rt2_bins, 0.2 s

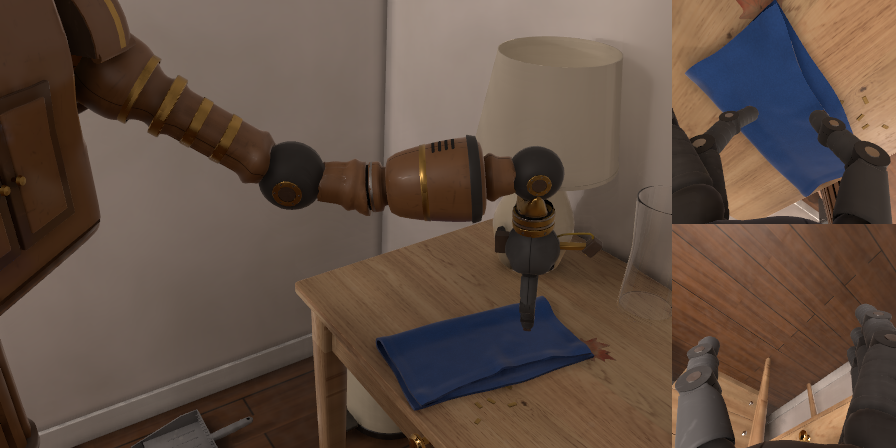R 579 -237 18, 0 0 -100, 0 100 0, 126, tips 0 -75 145, 23 74 147, 0 74 147, -23 74 147. L 711 390 95, 9 5 -99, -6 -100 -6, 50, tips 0 35 145, 23 -103 129, 0 -33 147, -23 -103 129. Camera 651 -502 722, -24 84 -49, 96 27 -1

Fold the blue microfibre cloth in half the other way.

0 128 128 128 128 128 128 0 128 128 128 128 128 128 128 128 128 128 128 128 115 122 127 126 135 79 153 128 128 128 128 128 128 128 128 128 128 128 128
